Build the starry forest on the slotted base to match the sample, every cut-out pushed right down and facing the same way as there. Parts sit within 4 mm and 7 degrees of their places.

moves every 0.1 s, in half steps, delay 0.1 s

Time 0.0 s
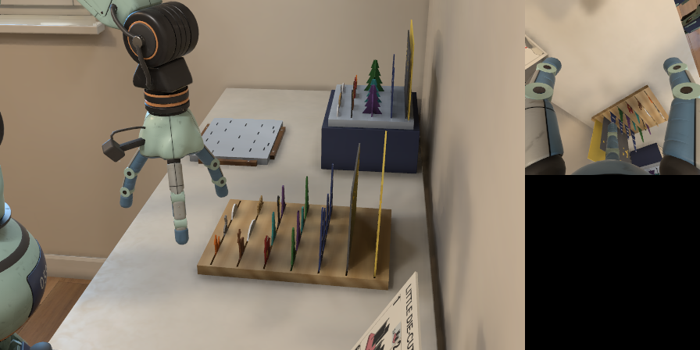C525 R465616470500600500481500598142t500418647i571541647m429541647e398513509

hold
B500501499
B501503498
B502507496
B504511494
B505515492
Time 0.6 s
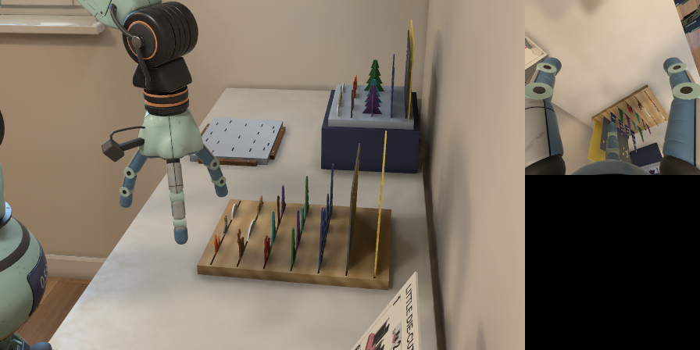C525 R465616470500600500482500598142t500418647i571541647m429541647e399513510

B506517490
B507520488
B508523487
B508526485
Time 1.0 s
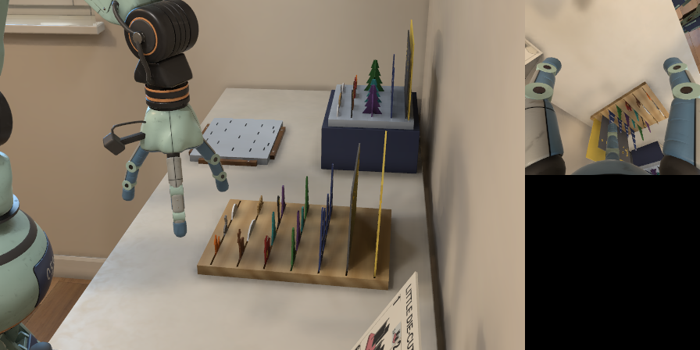C525 R464616476500600500485500599142t500418647i571541647m429541647e400513517

B509529484
B510531482
B511532481
B512534480
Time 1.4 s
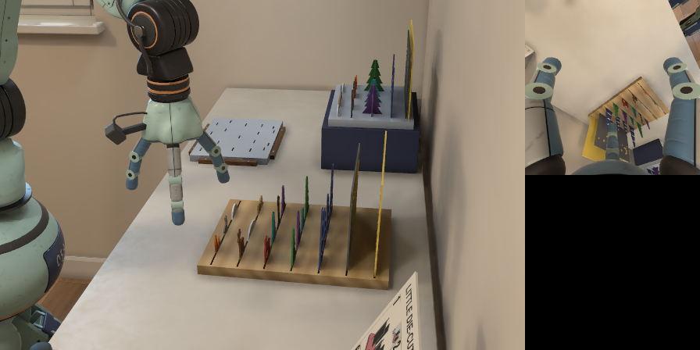C525 R464616484500600500490500599142t500418647i571541647m429541647e401513529

B513536480
B513537479
B513537478
B513538478
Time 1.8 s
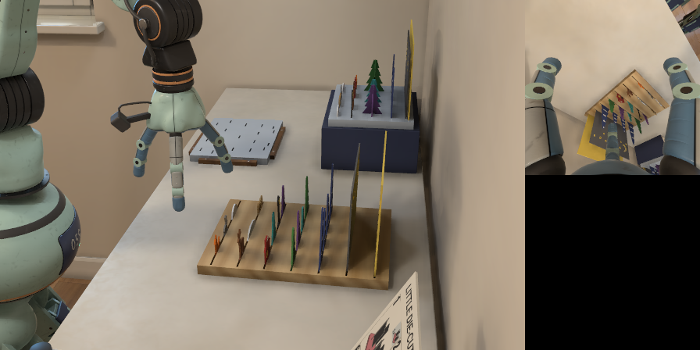C525 R464616495500600500496500600142t500418647i571541647m429541647e404513544

B513539477
B513538478
B513537479
B512536479
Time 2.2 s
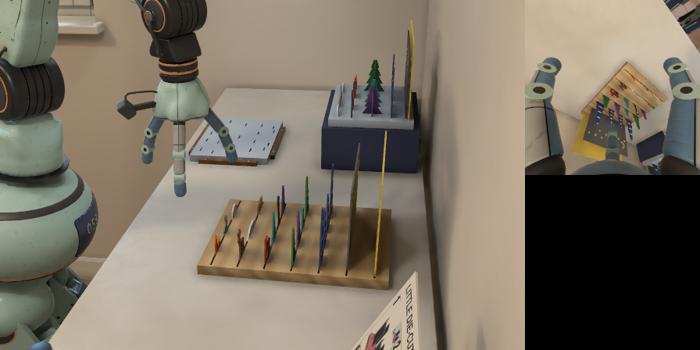C525 R465616507500600500503500600142t500418647i571541647m429541647e409513559

B512535479
B512534480
B511532482
B510529483
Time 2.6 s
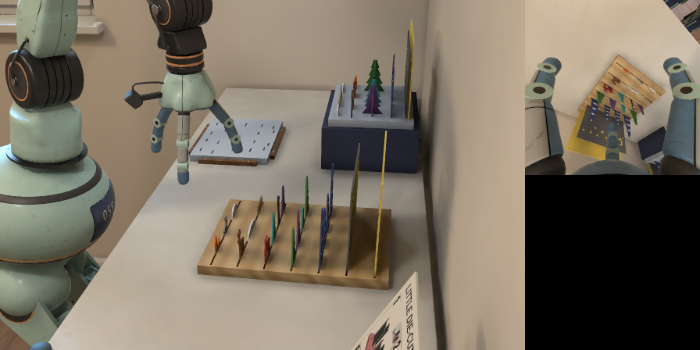C525 R467616517500600500509500600142t500418647i571541647m429541647e414513573

B509527484
B508525485
B507523487
B507520489
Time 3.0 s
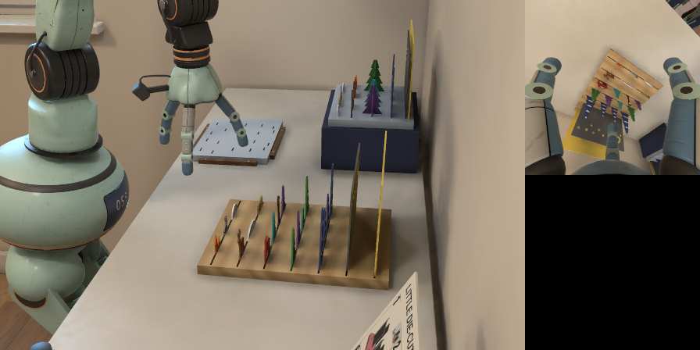C525 R468616525500600500514500599142t500418647i571541647m429541647e418513584

B506516491
B504513492
B503510494
B502506497
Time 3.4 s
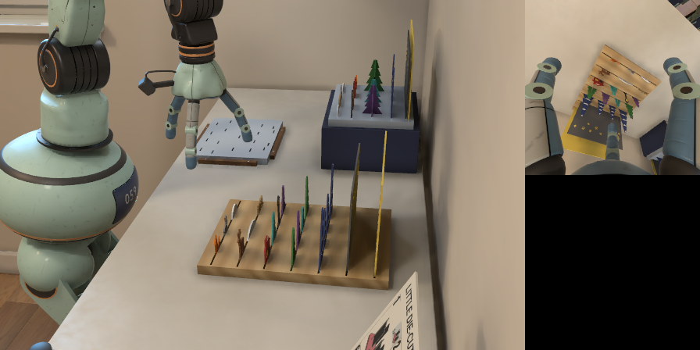C525 R470616530500600500517500599142t500418647i571541647m429541647e421513590

hold
hold
hold
hold
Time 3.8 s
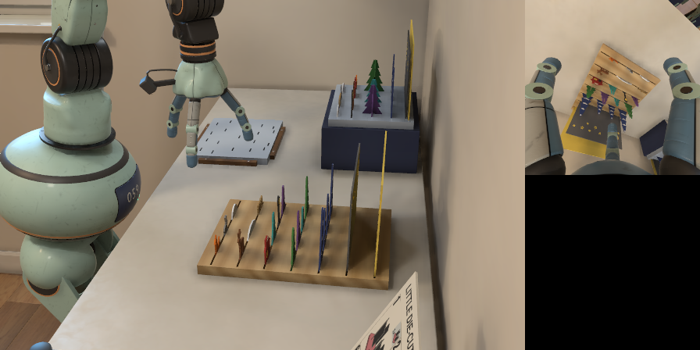C525 R470616531500600500518500598142t500418647i571541647m429541647e422513592

hold
hold
hold
R501508514500508500500
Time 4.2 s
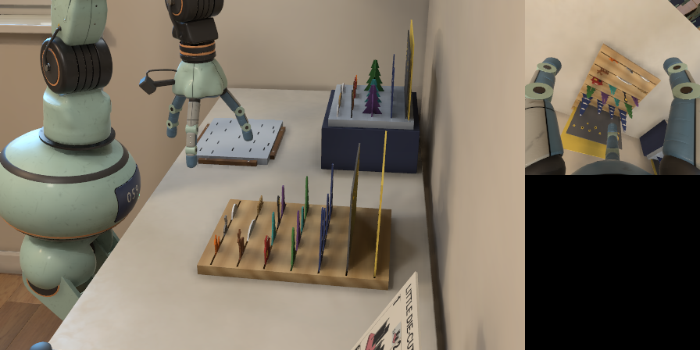C525 R470616531500600500518500598142t500418647i571541647m429541647e422513592

R502514531500516500500
R504518541500524500500
R503520542500530500500
R504520541500534500500
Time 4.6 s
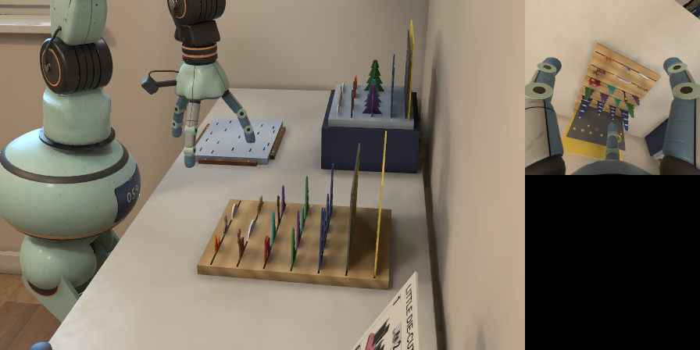C525 R471619537500600500529500596142t500418647i571541647m429541647e421513594

R506520539500534500500
R506524542501534498500
R506530539501532498500
R505538536500526500500
